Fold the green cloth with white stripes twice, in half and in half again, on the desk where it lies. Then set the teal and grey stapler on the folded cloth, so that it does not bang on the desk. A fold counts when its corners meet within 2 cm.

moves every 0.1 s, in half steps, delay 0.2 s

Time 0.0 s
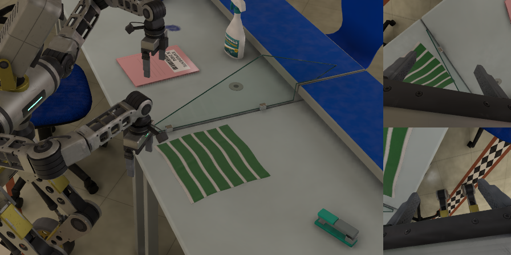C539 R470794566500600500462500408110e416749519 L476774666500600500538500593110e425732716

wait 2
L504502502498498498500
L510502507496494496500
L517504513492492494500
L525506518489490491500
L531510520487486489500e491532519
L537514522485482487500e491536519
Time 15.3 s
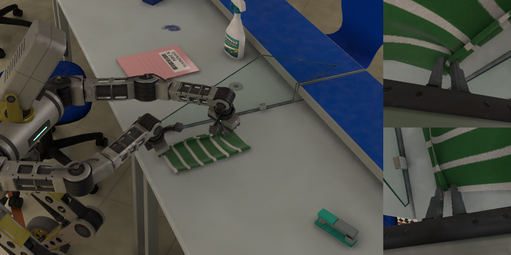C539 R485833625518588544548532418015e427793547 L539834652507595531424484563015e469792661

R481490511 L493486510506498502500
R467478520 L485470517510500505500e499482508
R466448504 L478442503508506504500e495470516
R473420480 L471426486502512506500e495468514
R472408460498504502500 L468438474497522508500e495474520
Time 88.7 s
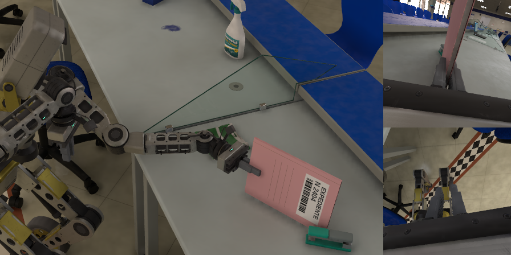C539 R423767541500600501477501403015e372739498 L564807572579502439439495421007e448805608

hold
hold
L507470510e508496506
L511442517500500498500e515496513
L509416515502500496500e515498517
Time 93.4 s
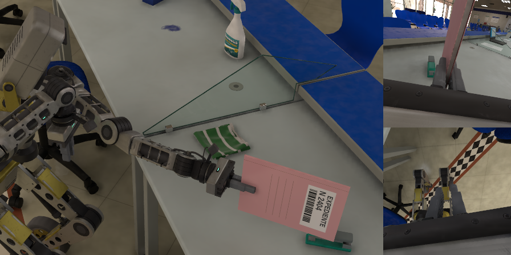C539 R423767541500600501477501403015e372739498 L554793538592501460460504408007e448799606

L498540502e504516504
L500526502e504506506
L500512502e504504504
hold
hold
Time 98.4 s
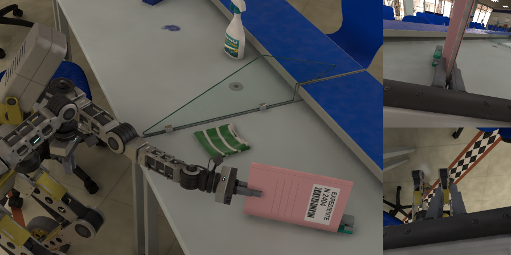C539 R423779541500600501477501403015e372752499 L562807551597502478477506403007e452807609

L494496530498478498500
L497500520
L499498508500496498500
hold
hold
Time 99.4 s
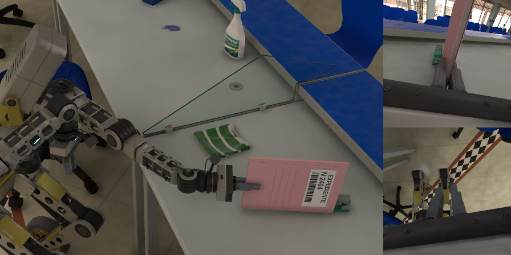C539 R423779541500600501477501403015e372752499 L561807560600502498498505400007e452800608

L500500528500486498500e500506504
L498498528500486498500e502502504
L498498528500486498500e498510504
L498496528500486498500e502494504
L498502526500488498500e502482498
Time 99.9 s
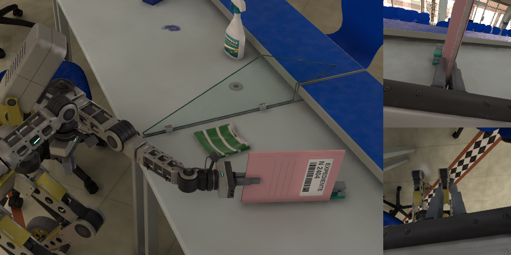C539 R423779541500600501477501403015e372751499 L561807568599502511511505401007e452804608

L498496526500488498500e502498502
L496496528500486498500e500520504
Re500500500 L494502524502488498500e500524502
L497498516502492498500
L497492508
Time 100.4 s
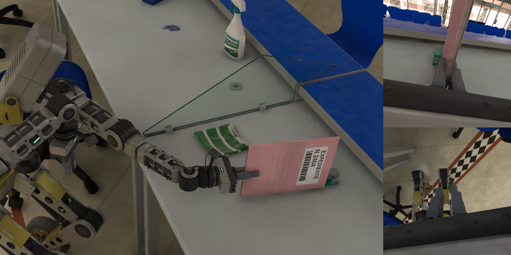C539 R423780541500600501477501403015e372752499 L561808575597502523523505403007e452805609

hold
R500500500
hold
hold
hold
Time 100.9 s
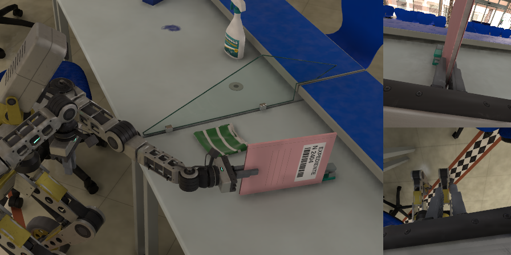C539 R423779541500600501477501403015e372752498 L560807576597502525525506403007e452804609

hold
L498498506500496498500e500488500
L497498512500494498500e502476496
L495498518500490498500e500492502
L495498522500488498500e500516504
Re502500498 L494500526502486498500e500524504
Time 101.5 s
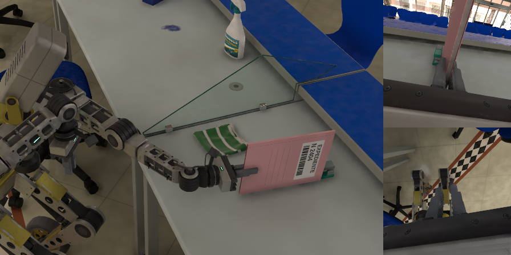C539 R423779541500600501477501403015e372752499 L560807578596502529529505404007e452802609

L492498528502488498500e502514502
Re498494498 L492496526500488498500e500496502
L492502524500486498500e500490502
L492500524502486498500e502498502
Re500494500 L490494523500488498500e500508502
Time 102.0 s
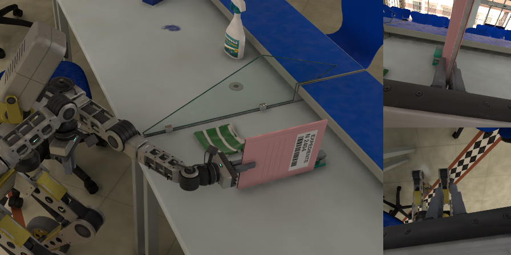C539 R423780541500600501477501403015e372752499 L558808585592502540540505409007e452803609

L491496519500490500500e500510502
L493500514500492498500
L498502506
Le498504502
hold
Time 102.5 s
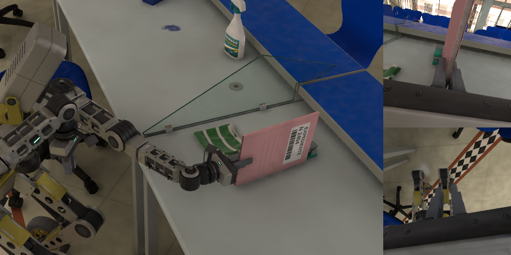C539 R423779541500600501477501403015e372752499 L556807589588502547547505412007e452803609

hold
hold
hold
L498498504502498500500
L495498510502494500500e500482500
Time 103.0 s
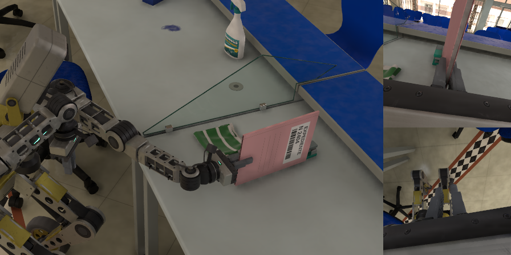C539 R423779541500600501477501403015e372752499 L556807589588502547547505412007e452804609

L491498517502490498500e500492500
L489496521500488498500e500514504
L488500523500488498500e502522500
L488498523502488498500
L487500521502488498500
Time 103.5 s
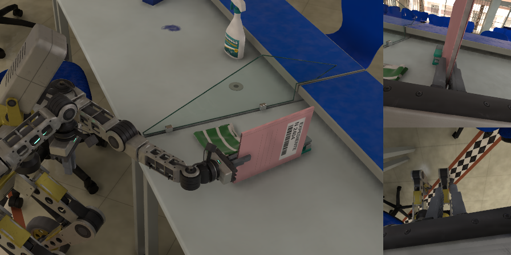C539 R423779541500600501477501403015e372752499 L554807594584502554554505416007e453805609

L487498521500486498500e500486502
L487498521500486498500e500482502
L485496519502488498500e500498498
L485498519502488498500e502510502
L485498519500488498500e500508502
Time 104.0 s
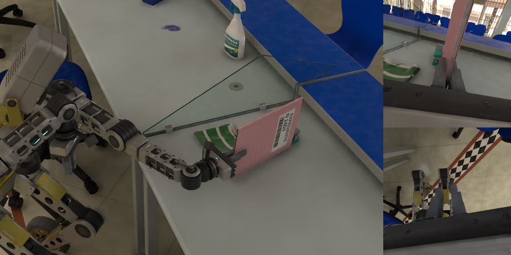C539 R423779541500600501477501403015e372752499 L551807599577502564564505423007e453804610

L489500515500490500500e498508504
L491498509502494500500e502502498
L494488502500496502500
L494478494498500506500
L493466486495502514500e494484494
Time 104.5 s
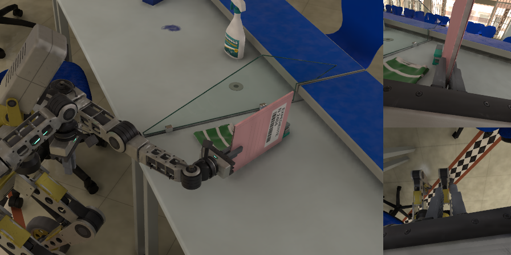C539 R423779541500600501477501403015e372752499 L548806602572503569569506428007e453804610

L489456483493504518500
L487452483493506520500
L487456485493506518500
L491470491495504514500
L494478496497502510500
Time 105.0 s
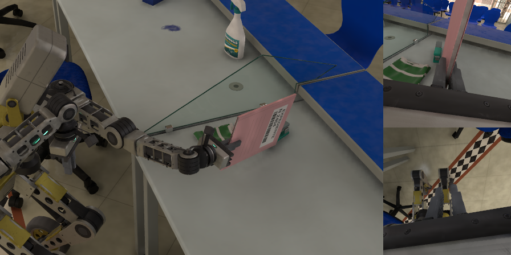C539 R423779541500600501477501403015e372753499 L545796598572521566565512425007e451799608

L498490498500502504500
hold
hold
hold
L500494506500498500500
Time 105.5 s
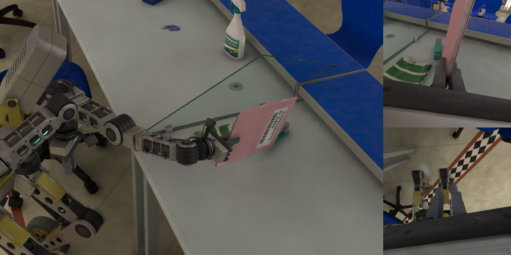C539 R423779541500600501477501403015e372753499 L545794598572525564563514424007e451796608

L499490514500496502500
L497486520498494504500
L495486522498492504500
L493488522498492504500
L495490522498494504500
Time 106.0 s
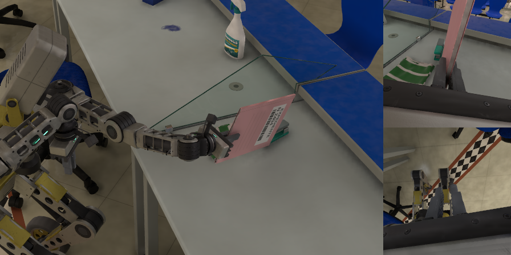C539 R423779541500600501477501403015e372753499 L544791601569529567566514426007e452793609

L495494520500494502500
L497496514502494500500
L498496504
L498492498502500498500
hold
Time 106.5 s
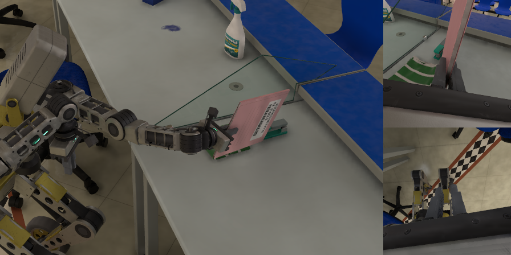C539 R423779541500600501477501403015e372753499 L543790605565532570569515429007e453792610

hold
hold
R500498500e500494498 L500496500e500500498
R500492500e500488498 L500492500e500496498
R500486500e500482500 L500484498e500486498
R500478500e500476500 L500476498e500478500
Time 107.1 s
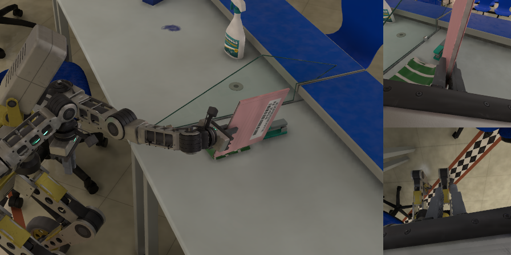C539 R423779541500600501477501403015e372751499 L543789605565531569569515429007e453792610

R498470500e500468500 L500466500e500470500
R498462500e500462500 L500460502e500464500
R500456500e500458502 L500454500e500456500
R500448500e502456504 L500446498e500444502
R500448500e502456504 L500446500e500442502
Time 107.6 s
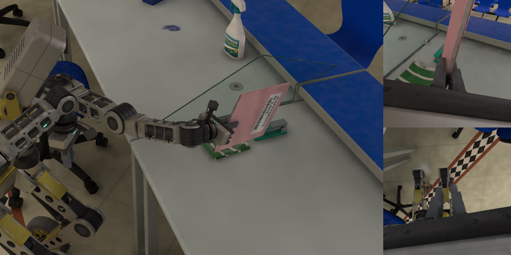C539 R423771541500600501477501403015e372743499 L543781605565531569569515429007e453782610

R500456500e502458502 L500454500e500452500
R500460500e500460500 L500460500e500462498
R498460500e500460500 L500460500e500462500
R498462500e500460500 L500460500e500464500
R500460500e500460500 L500458500e500460500
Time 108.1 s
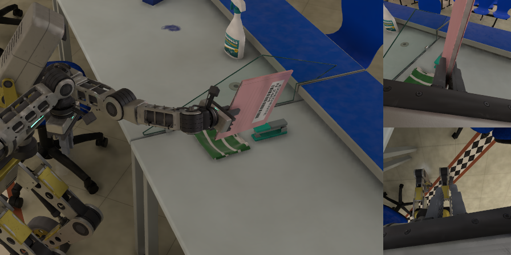C539 R423758541500600501477501403015e372731500 L543769605565531569569515429007e452769610

R500460500e502460500 L500460498e500462500
R500462500e502460500 L500458500e500464498
R500460500e500460500 L500458500e500460500
R500460500e500460500 L500458498e500458500
R500460500e500458500 L500458500e500462500
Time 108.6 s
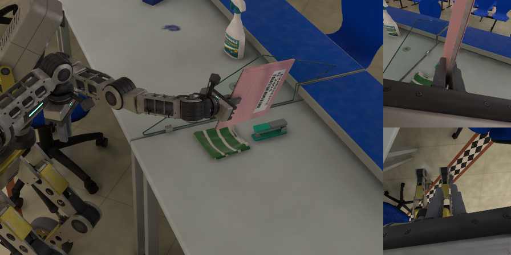C539 R423748541500600501477501403015e372721500 L543758605565531569569515429007e452758610

R500458500e500458500 L500456500e500460498
R500458500e500458500 L500456500e500460498
R498460500e500458500 L500456500e500462498
R498458500e500458500 L500458500e500460500
R500458500e500458500 L500458498e500460500
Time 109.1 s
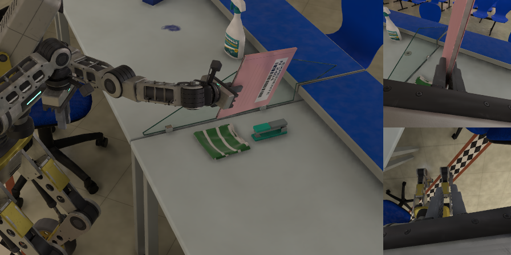C539 R423736541500600501477501403015e372709500 L543746605565531569569515429007e452747610

R500458500e502458500 L500456500e500458500
R500456500e502456500 L500456500e500458500
R500456500e500456500 L500454500e500458500
R500458500e500456500 L500454500e500460500
R498456500e500456500 L500454500e500458500
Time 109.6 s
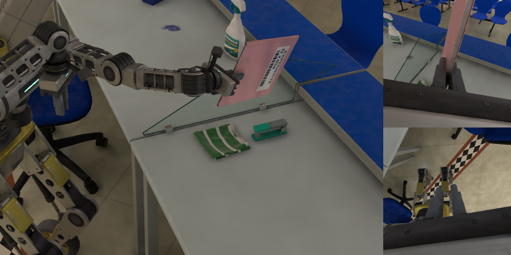C539 R423725541500600501477501403015e372698499 L543735605565531569569515429007e453736610

R500454500e500456500 L500454500e500454500
R500456500e500456502 L500454500e500456500
R500458500e500458500 L500456500e500460498
R498458500e500458500 L500456500e500462498
R498458500e500458500 L500458498e500460498
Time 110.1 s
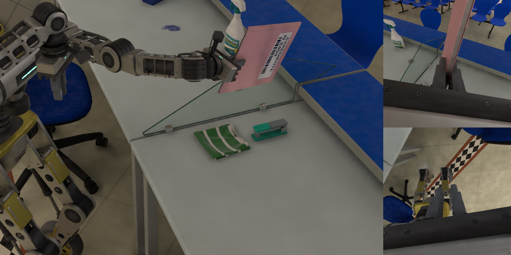C539 R423712541500600501477501403015e372686500 L543722605565531569569515429007e453724610

R500460500e500458500 L500458500e500460500
R500464500e500460500 L500460500e500466498
R500470500e500462498 L500468500e500478498
R500476500e500470496 L500476498e500484498
R500486500e500482498 L500484500e500490498
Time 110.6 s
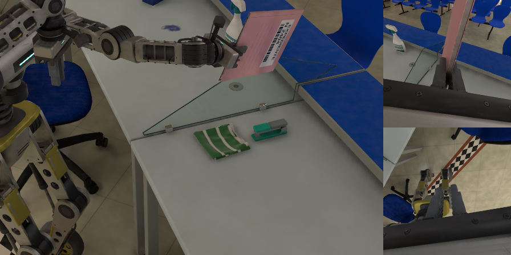C539 R423703541500600501477501403015e372675499 L543713605565531569569515429007e453714610

L500492500
hold
hold
hold
hold
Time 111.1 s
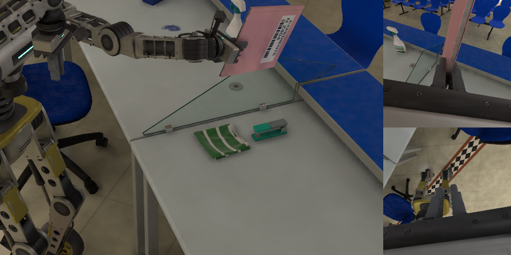C539 R423700541500600501477501403015e372673499 L543710605565531569569515429007e453713610

L499500510496502494500
L497504522493504488500
R500498500 L494512532491504483500e500604506
L491512544487504479500e502600524
L491514552484506475500e502600536
L490516556480508471500e494596536
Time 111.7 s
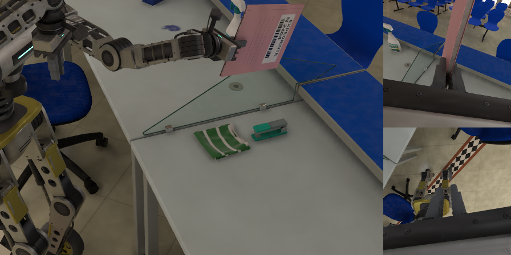C539 R423700541500600501477501403015e372673499 L542713611571530564567502426007e453734611

L490516558480508471500e486586533
L488514557480506471500e484576533
L488514557480506471500e482568533
L488514559480508471500
L488514559480508471500
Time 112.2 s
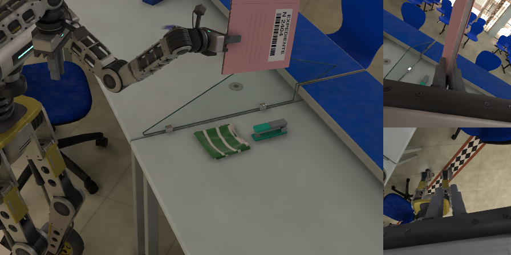C539 R423700541500600501477501403015e372673499 L540717625581523554558473423007e449757620

L488516559480506471500
L488516559480504473500
L484518561478506473500
L480520565478506473500
L476524569476504472500
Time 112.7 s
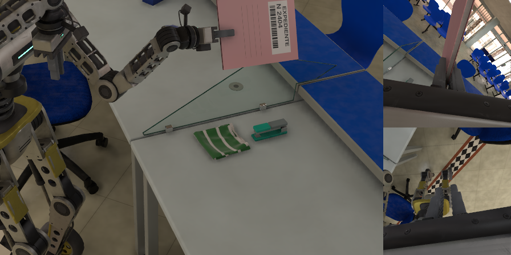C539 R423700541500600501477501403015e372673499 L537722640589511544542445428007e441772631

L473526572476502474500
L467530576473502476500e452544537
L463532582473502476500e446540535
L457534583471502478500e442538536
L454538585471502480500e439534538
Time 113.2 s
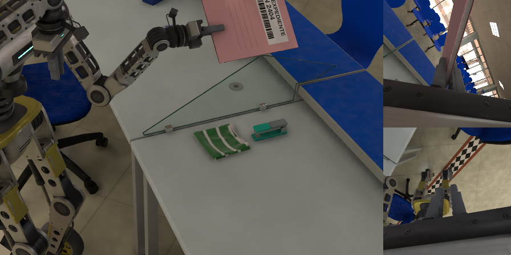C539 R423700541500600501477501403015e372673499 L529729660592500538523421443007e429784642

L452540587471500482500e437530538
L450540587471500482500e435526538
L451540585471500482500e434520536
L451542585471500482500e432516536
L449542583473500482500e428512535
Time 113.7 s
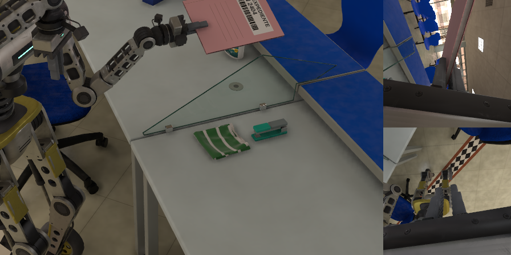C539 R423700541500600501477501403015e372673499 L517740683593494537507406467007e412792653

L445546581477500485500e424508535
L441550574481498487500e420504531
L437552570483498489500e416498529
L436556564487498491500e412490526
L432558560490498493500e410484524
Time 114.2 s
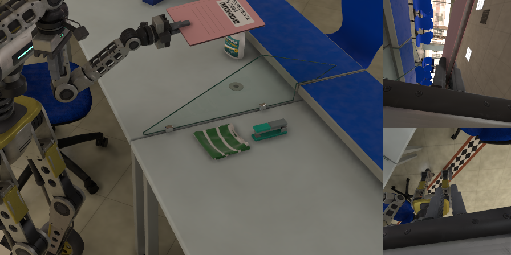C539 R423700541500600501477501403015e372673499 L502753704592490539494401489007e390794663

L430562556e411480518
L429562550498498498500e415474517
L427564547500496498500e421470515
L427564545
L429564544502498498500e437464514
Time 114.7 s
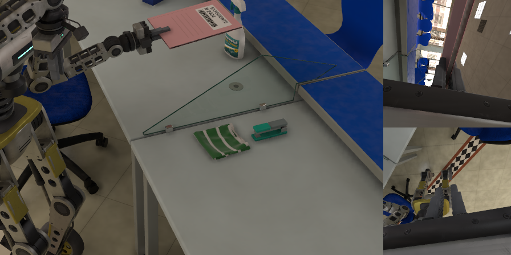C539 R423700541500600501477501403015e372673499 L484769719591489540490401495007e367787669

L427564543e443462518
L419568545500496498500e445462517
L417566539500496500500e453468509
L420562529e464472502
L419562521500498500500e468474498
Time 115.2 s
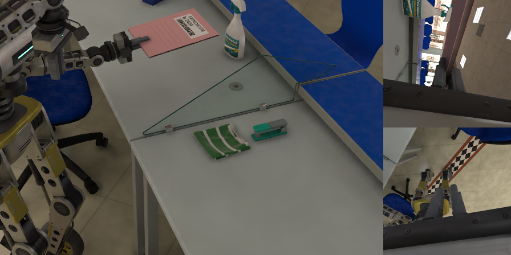C539 R423700542500600501477501403015e372673499 L463787731590488542489401495007e352778673

L417562515498498502500e470476496
L413562511e472478492
L412560502500498502500e475480490
L412558496498498504500e478480493
L414554495498498504500e480480495
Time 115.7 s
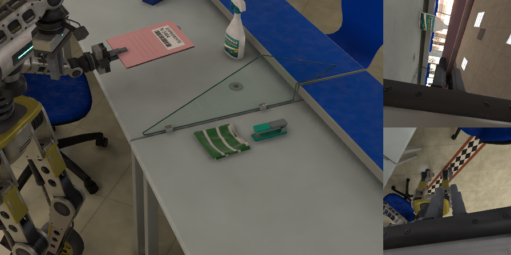C539 R423700541500600501477501403015e372673499 L438806735589490544492400495007e343771672

L420550493500498502500e486486495
L430544492500498502500e492494496
L440538494498498502500e496496496
L452530495498500502500e498498498
L464522496e500502498
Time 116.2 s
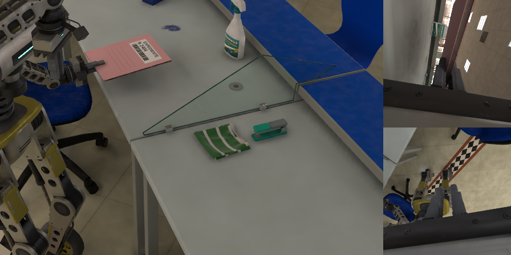C539 R423700541500600501477501403015e372673499 L419818734589494545495400497007e340768671

L480512499e502502498
Le502502498
hold
hold
L500516500500500500500
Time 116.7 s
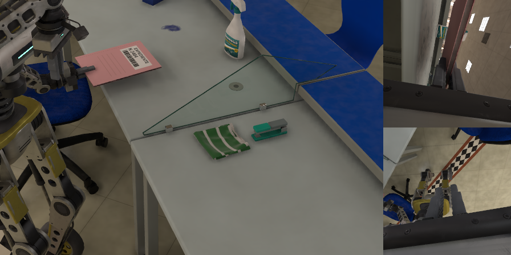C539 R423700541500600501477501403015e372673499 L413822733589496545496400498007e340768671

L500534500500500502500
L502540500500500502500
L502538500500500502500
L500532500
L500526500500500500500
